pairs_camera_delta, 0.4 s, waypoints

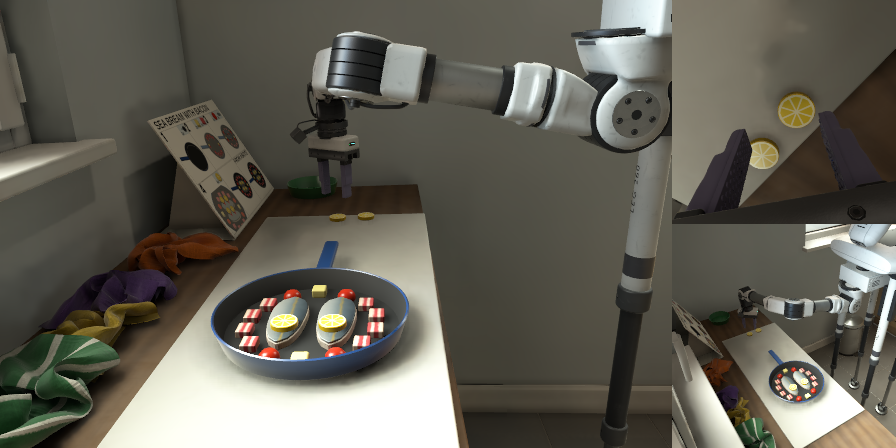R 0 -75 1200, 7 95 31, -71 -17 68, 53. Base. Camera 391, -6 -95 -31

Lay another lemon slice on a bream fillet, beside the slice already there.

position x=+0 y=+4 z=+16 rotation rx=+0.5 ry=+1.1 rz=+0.8 | base forward=+0 left=+0 turn_left=+0.0
